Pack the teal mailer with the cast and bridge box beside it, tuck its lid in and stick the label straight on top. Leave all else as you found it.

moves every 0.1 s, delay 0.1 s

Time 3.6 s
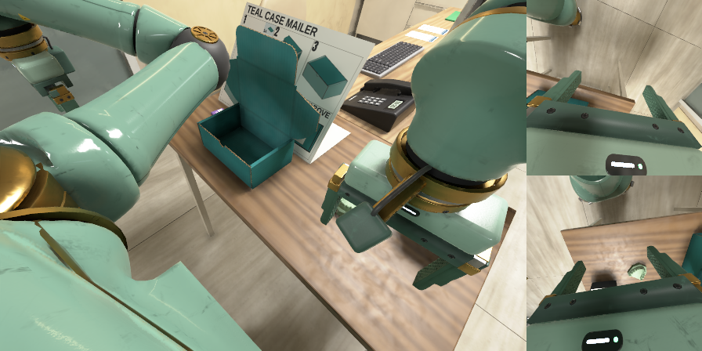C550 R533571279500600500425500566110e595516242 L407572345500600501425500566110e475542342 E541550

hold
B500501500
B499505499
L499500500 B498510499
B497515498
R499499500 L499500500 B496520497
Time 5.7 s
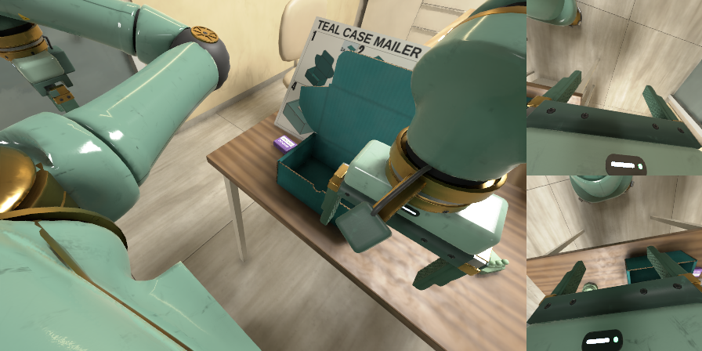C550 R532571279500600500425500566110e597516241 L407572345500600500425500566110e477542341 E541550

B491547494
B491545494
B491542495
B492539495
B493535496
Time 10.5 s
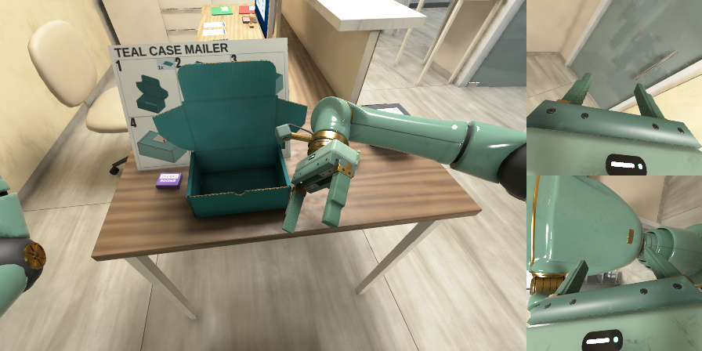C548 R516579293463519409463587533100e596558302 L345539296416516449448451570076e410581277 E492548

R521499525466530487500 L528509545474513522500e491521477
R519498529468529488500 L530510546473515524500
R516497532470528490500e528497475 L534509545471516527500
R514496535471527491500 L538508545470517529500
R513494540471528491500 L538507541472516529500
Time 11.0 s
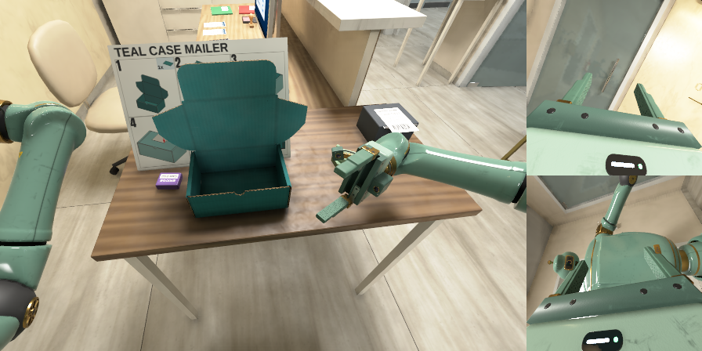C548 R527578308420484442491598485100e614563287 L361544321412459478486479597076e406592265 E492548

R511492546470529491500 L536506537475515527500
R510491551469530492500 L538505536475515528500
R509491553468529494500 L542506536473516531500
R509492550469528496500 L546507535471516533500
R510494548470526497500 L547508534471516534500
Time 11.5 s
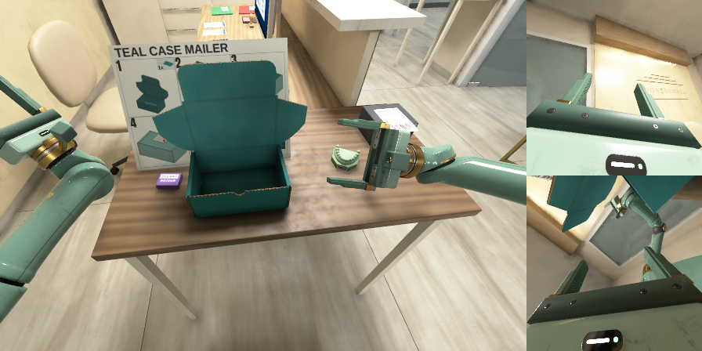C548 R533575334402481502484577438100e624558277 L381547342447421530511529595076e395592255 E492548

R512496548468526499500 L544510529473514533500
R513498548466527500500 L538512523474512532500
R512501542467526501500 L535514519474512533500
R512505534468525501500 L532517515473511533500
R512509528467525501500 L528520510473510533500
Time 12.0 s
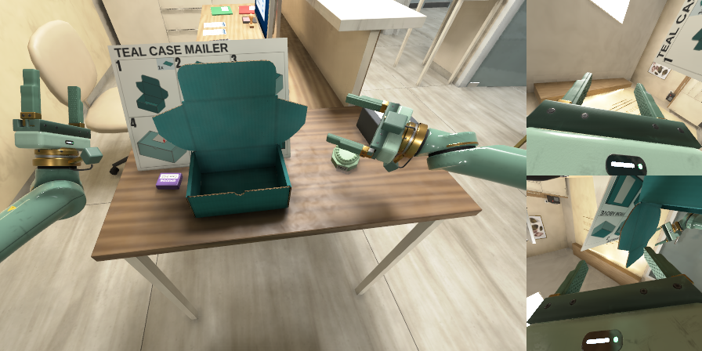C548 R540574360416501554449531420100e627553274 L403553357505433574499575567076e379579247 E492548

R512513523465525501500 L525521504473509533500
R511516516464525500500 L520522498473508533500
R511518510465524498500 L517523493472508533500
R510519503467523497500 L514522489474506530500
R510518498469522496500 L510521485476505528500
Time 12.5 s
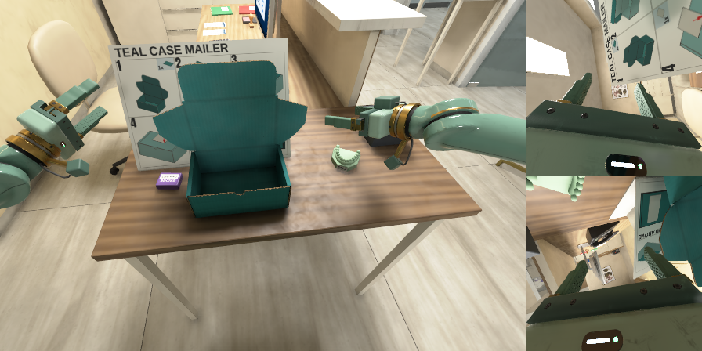C548 R547582371446543572416484448100e625546278 L416564359543491590457586528076e369560241 E492548

R510515495469523493500 L511522480475505528500e494457502
R512512493468524491500 L512521475474506529500
R512507493468525489500 L512521473474506528500
R512501495468525488500 L513520473475507527500
R508493500470527489500 L515519472475507528500
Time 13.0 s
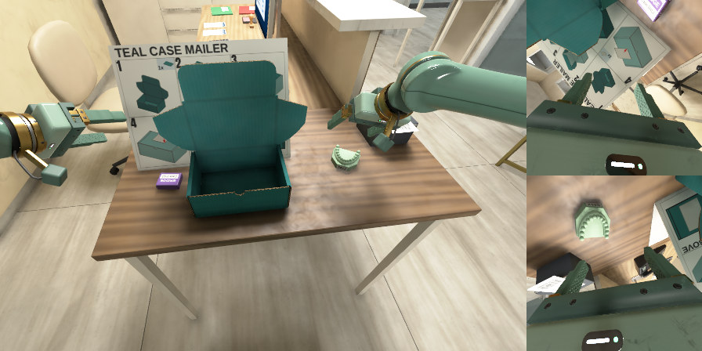C548 R554591369483585549402479502100e615539291 L421576348539553576419559500076e366543243 E492548

R504488505474527491500 L516518470474508530500
R501499504484517494500 L517516472475508531500e523475543
R499516502494506497500 L518513478478508530500e530471546
R500527500 L520513496486505521500e530484542
R500527499 L521516515e527500535
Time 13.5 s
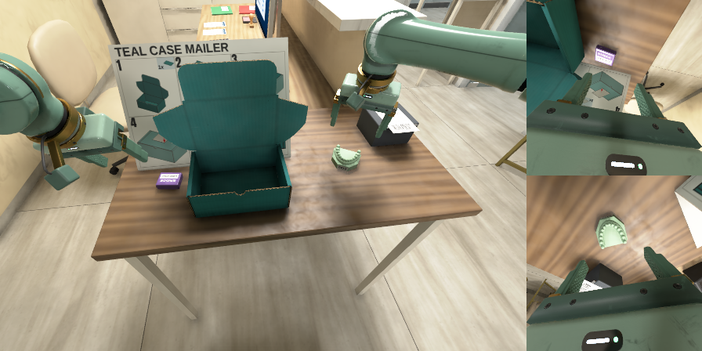C548 R557591369507599516409500541100e598533303 L429584335510590543401513496076e376531261 E492548

R499519499 L519520524e523508528
L518519525
L514522518
L510524512
L505517506
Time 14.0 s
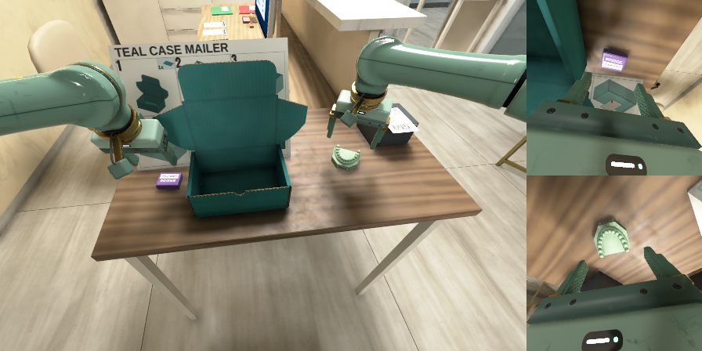C548 R557600369507598516409500541100e597537304 L438594344499594535400500498076e388534275 E492548

hold
hold
L501499499500501500500
hold
hold
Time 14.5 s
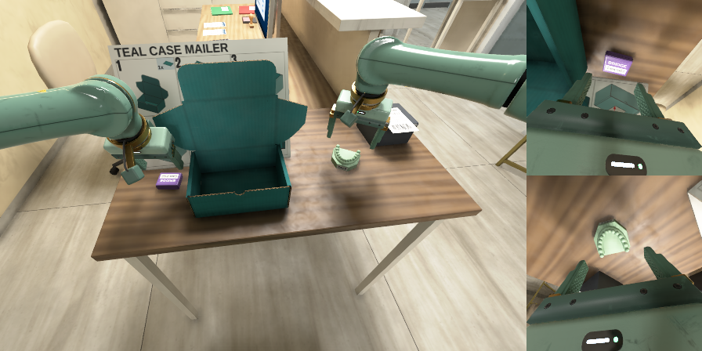C548 R557600369507598516409500541100e597537304 L440600346499594535400500499076e389537277 E492548

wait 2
L500499499
R500499499
L500498499
hold
R500499499
hold
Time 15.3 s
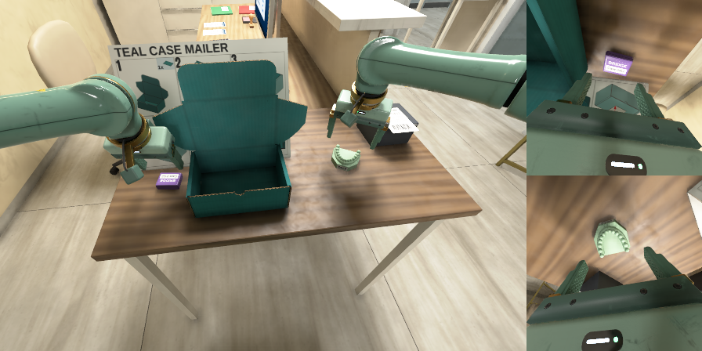C548 R557600369507598516409500541100e597537304 L440599346500594535400500499076e389537277 E492548

R501505499 L500506500
R503517500 L500518501
R503526500 L501525502500501500500
R502525500 L501524502
R501521499 L500521500
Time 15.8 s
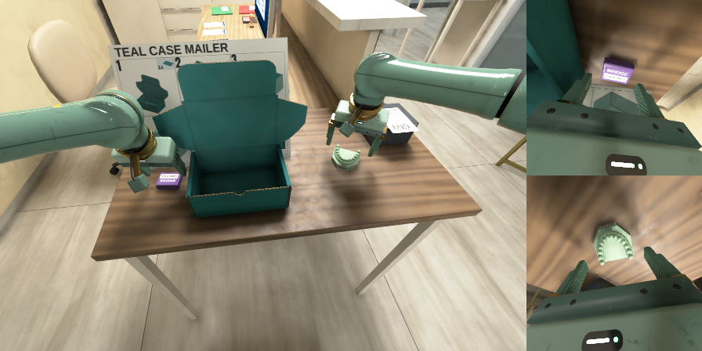C548 R558608369507599515409500541100e597540303 L440607346500594534400500500076e390540277 E492548

R500519499 L499520499
R500515500 L499515499
R500508500 L499507499
hold
hold
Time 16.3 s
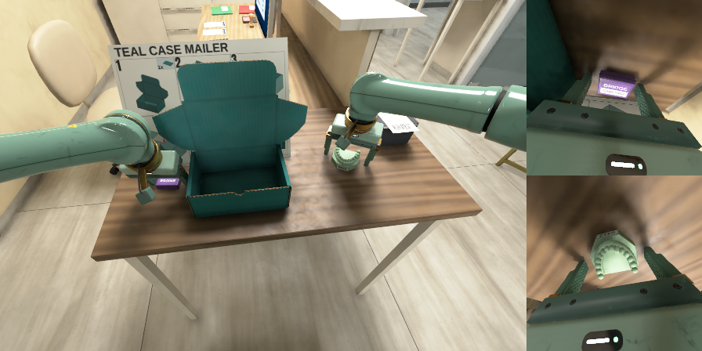C548 R558616369507598516409500541100e597545304 L440615346500594535400500500076e391545278 E492548

hold
R500500500500501500460 L500500500500500500460
R500499499500501500460 L500499500500500500460
R500499499500500500460 L500499499500500500460
R500499500500499500490 L500499499500500500490
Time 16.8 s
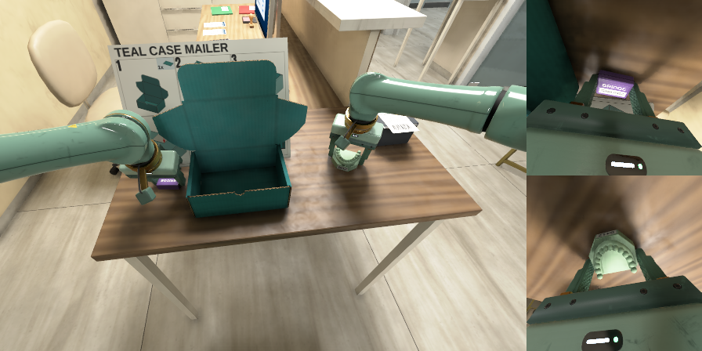C548 R558616369508598516409500542074e597545304 L440615346500594535400500500055e391545278 E492548

R500499500500500500490 L500499500500500500490
R500499499500500500490 L500499500500500500490
R500495499 L500495499
R500486499 L501487499
R500475499 L501477499
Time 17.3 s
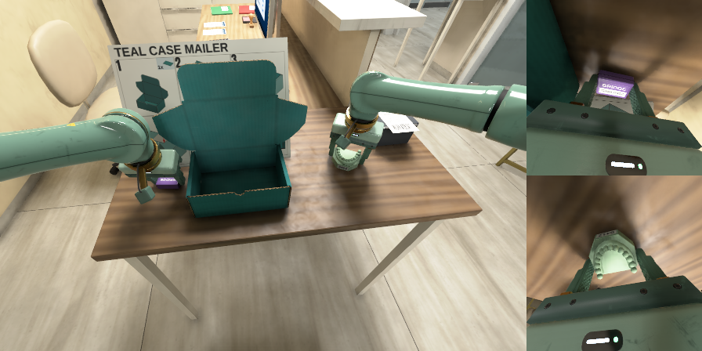C548 R558615369507598516409500541074e597544304 L440615346500594534400500500055e390545278 E492548

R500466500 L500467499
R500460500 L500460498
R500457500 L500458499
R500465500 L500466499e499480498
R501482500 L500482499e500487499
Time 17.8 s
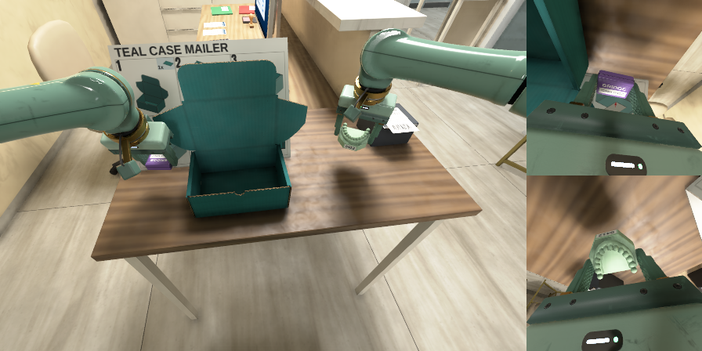C548 R558597369507598516409500541074e598536303 L440597346500594535400500500055e389536277 E492548

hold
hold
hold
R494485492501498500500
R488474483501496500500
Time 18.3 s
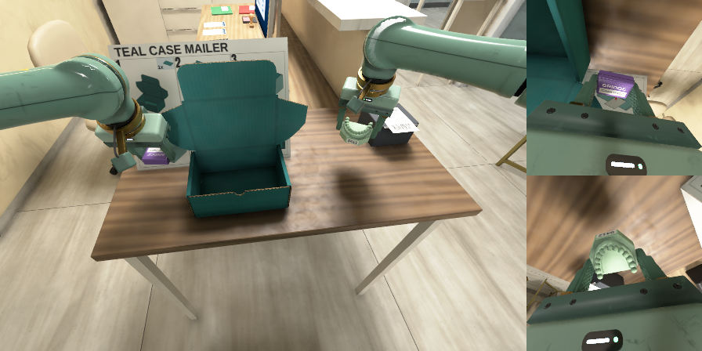C548 R558592369508598516409501541074e598534303 L440593346500594534400500500055e389533276 E492548

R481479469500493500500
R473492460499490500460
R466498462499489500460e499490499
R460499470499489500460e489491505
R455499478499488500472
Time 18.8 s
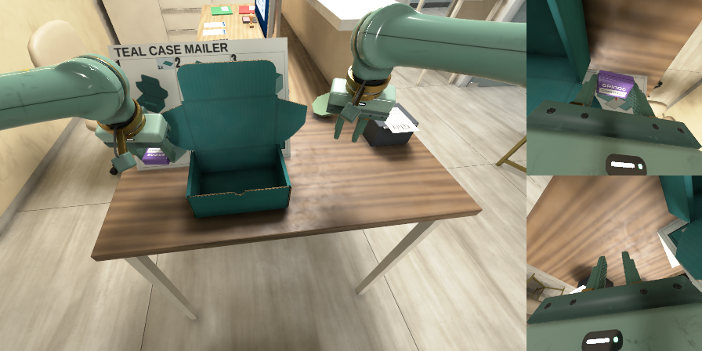C548 R544585352505598518403500526024e601528300 L440593346500594534400500500055e389533276 E492548

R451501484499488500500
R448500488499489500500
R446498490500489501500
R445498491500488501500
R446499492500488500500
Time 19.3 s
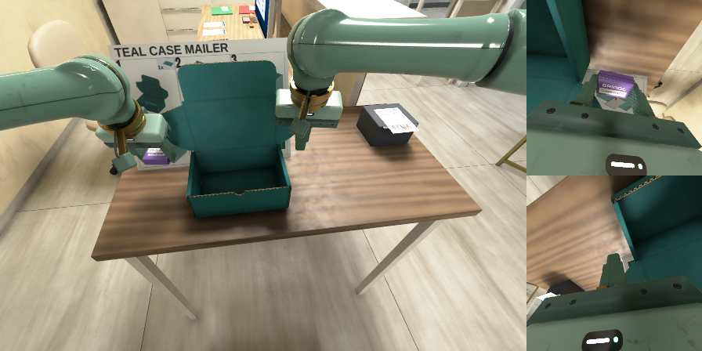C548 R520585346502598517400500507000e585526308 L440593346500594534400500500055e389533276 E492548

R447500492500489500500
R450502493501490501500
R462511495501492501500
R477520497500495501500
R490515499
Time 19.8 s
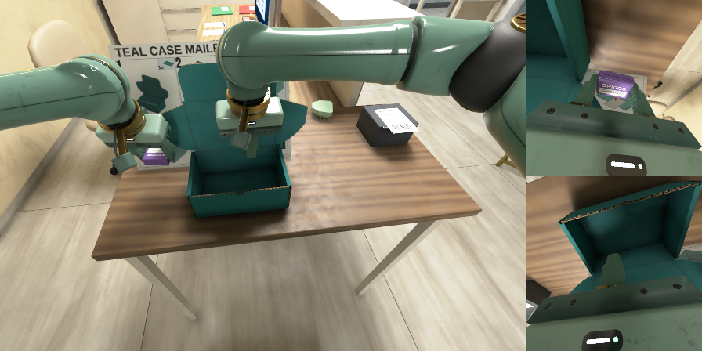C548 R492589342498599517401501486000e564528312 L440593346500594534400500500055e389533277 E492548

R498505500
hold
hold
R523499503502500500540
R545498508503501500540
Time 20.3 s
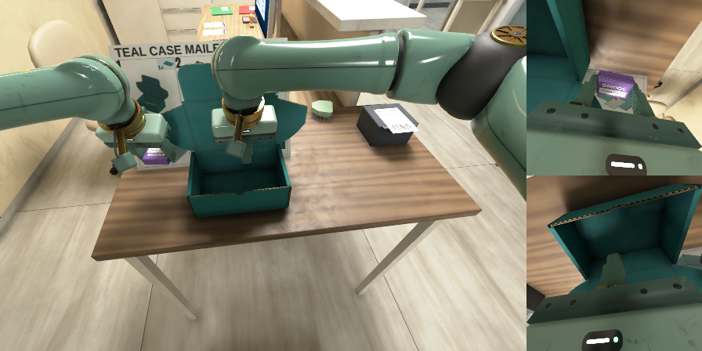C548 R490591342497599517401500486000e561531313 L440593346500594535400500500055e389533276 E492548

R554499512505503500540
R553502515506505500540 L502498498
R552504518507505500540 L506494489
R552504519507505499530 L515489481500499500500
R552503518507505499500 L528490486500497500500
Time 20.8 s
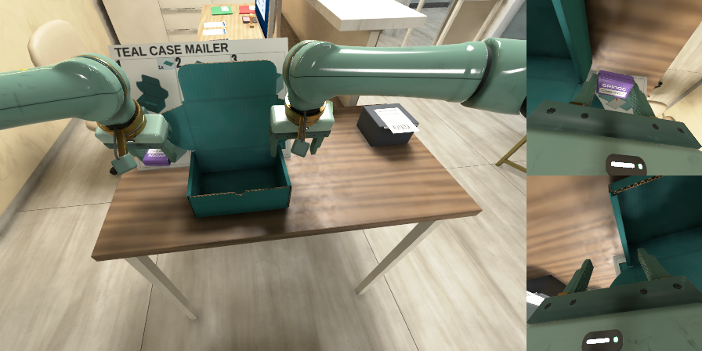C548 R520592350498596528400501492095e585532308 L442591343500594535400500500055e389532276 E492548

R550503518506505500500 L538493498500495500500
R548504521506505500500 L544496505500494500500
R546503523507505499500 L545497507500494500500
R542503523507505499500 L542499507500495500500
R537503524507505500500 L537502509501496500500
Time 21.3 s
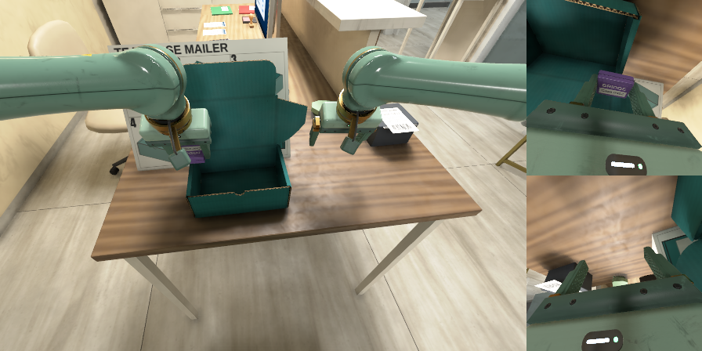C548 R545594361502592539400502502100e603536300 L463589343496594534401500490055e402527285 E492548

R529505528507505500500 L531508512501497499500
R520506532508505499500 L524512513
R506507538508504499500 L513509509
R493506543508504500500
R483506547507505500500
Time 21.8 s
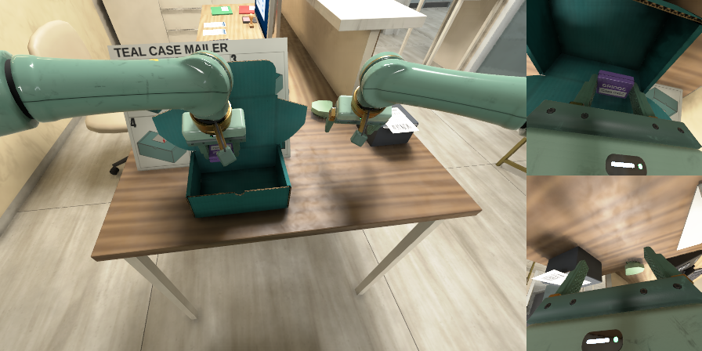C548 R556598377506587549400501510100e604541299 L475593349495594534401500486055e417530292 E492548

R480506545507505500500 L499499499500500500500
R486503528
R494500509503501500500
R498498500502500500500
R499499499
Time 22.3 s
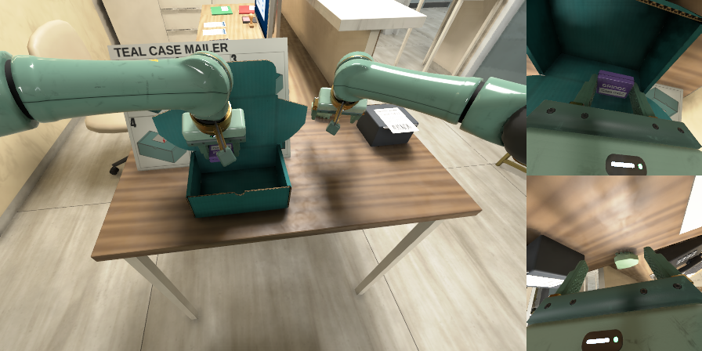C548 R550600395510582556401500516100e590545307 L475593349495594534401500486055e418530292 E492548

hold
hold
R499499500
hold
hold
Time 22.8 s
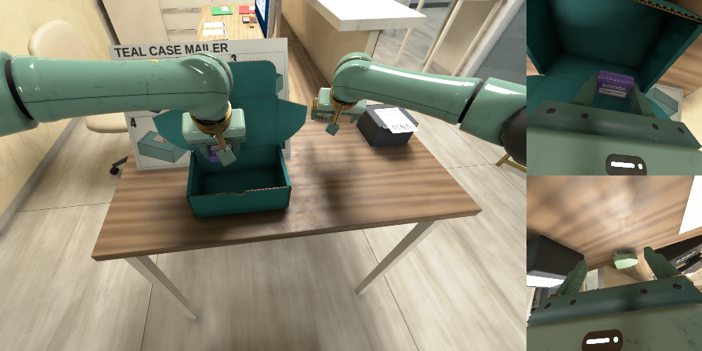C548 R550600395509582557401500516100e589545307 L475593349495594534401500486055e417530292 E492548

hold
L500518500
L500536500
R500500500 L500542500
L501538500
L501530499
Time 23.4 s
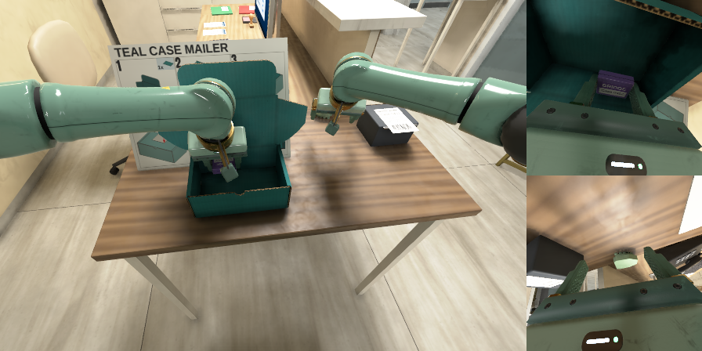C548 R550600395509582557401500516100e589545307 L475605349495594534401500486055e419537293 E492548

L500520498
L500510498
hold
hold
hold
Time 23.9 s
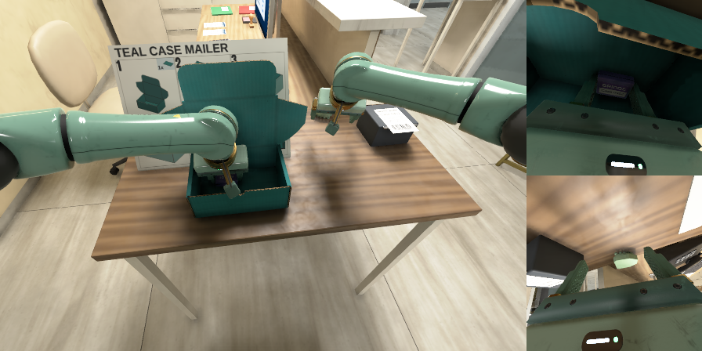C548 R550600395509582557401500516100e589545307 L475615349495594535401500486055e419543293 E492548

L500501499500500500514
L500501500500500500512
hold
hold
L500493499
L501479497
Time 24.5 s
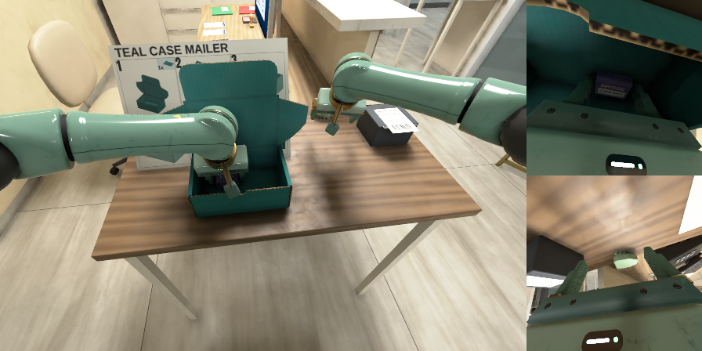C548 R550600395509582557401500516100e589545307 L475615349495594534401500486067e419543293 E492548

L501465494
L501459491
L500457489
L498457487499500500500
L495463479498500500500e489471492
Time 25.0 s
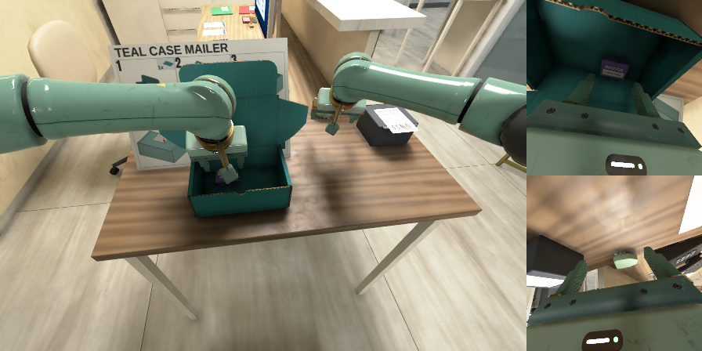C548 R550600395509582557401500516100e589545307 L476600346495594535401500486067e416532292 E492548

L491473469497500500500e484473489
L487482460496500500500
L485488454495500500500
L487492462495500500500
L493496481
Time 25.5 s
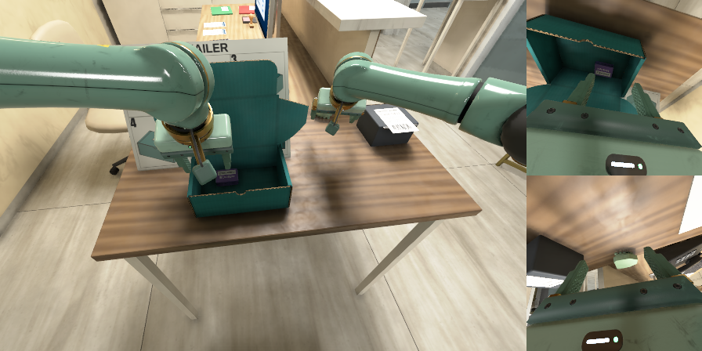C548 R550600395509582557401500516100e589545307 L471584328496595531401500487067e407519286 E492548

hold
L500501499
hold
B501500500
B503500500
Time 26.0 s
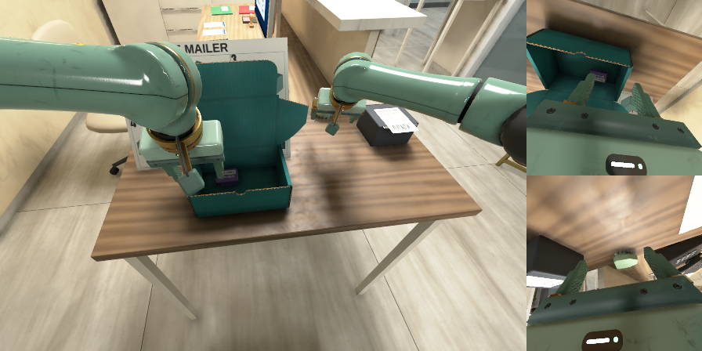C548 R550600395509582557401500516100e589545307 L469583323496596528401500487067e404518284 E492548

B506500500
B510499500
B513499500
B516499500
B518499500
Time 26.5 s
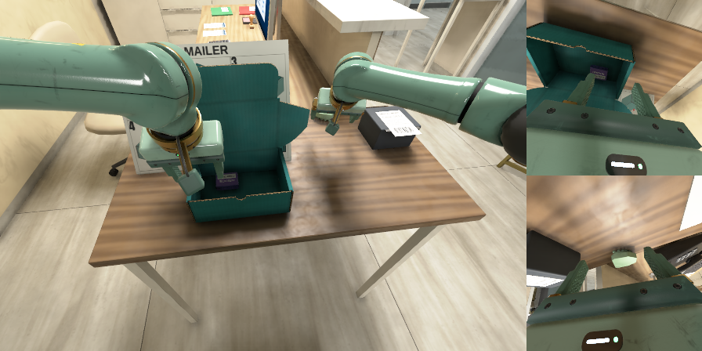C548 R550600395509582557401500516100e589545307 L469583323496596528401500487067e405518284 E492548

B519498501
B519498501
B519498500
L500499499 B519499500
B517499500
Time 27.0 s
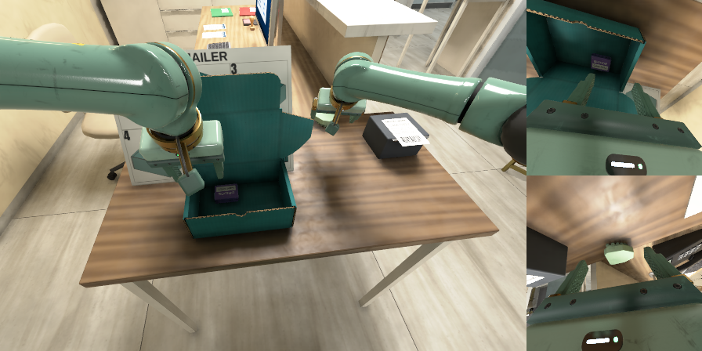C548 R550600395509582557401500516100e589545308 L469583323496596528401500487067e405518285 E492548

B515499500
B513499500
B509499500
B506499500
hold
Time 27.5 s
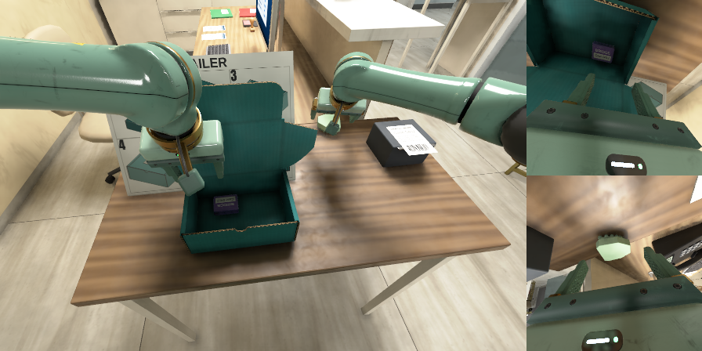C548 R550600395509582557401500516100e589545307 L469583323496596528401500487067e405518284 E492548

hold
hold
R503509509
R506520519500501500500
R505524521
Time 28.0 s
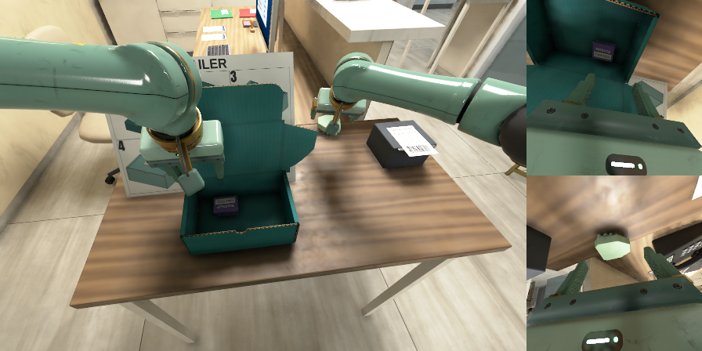C548 R550600396509582557401500516100e588546308 L469583323496596528401500487067e405518284 E492548

R504521517
R503518513
R502515510
R501510506
R500503502
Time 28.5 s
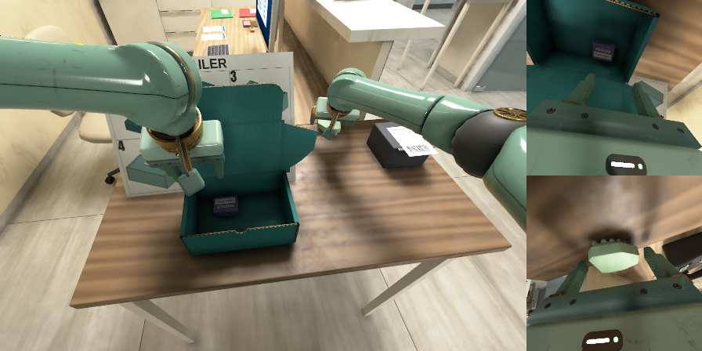C548 R553613405510582556401500517100e577553310 L469583323496596528401500487067e405518284 E492548

hold
hold
R500499499500500500460
R500499500500500500460
R500499500500500500460
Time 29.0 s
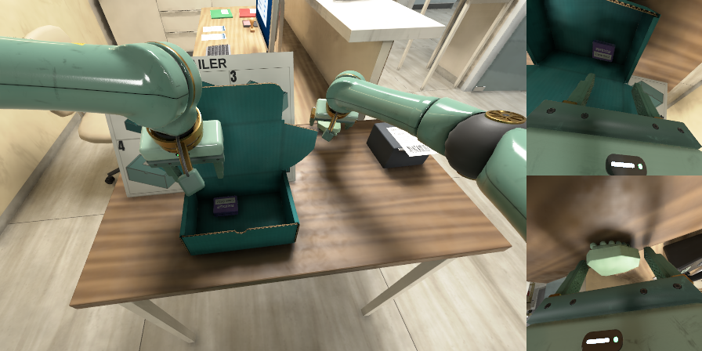C548 R553614406510582557401500517098e577554310 L469583323496596528401500487067e405518284 E492548

R500500499500500500460
R500500499500500500490
R500500499500500500490
R500498499500500500490
R500491498
R500482496
